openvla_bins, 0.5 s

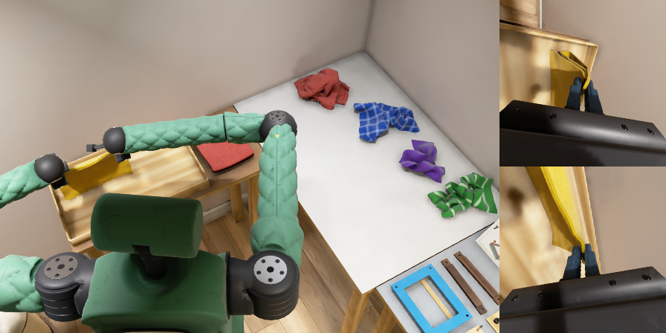R -459 -64 1846, -23 8 97, -40 -91 -2, 8. L -651 23 1796, -23 7 97, -40 -91 -2, 8. Base. Camera 1620, -4 -57 -82

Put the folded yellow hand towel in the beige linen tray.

142 155 119 128 128 128 18 142 155 119 128 128 128 17 128 128 128
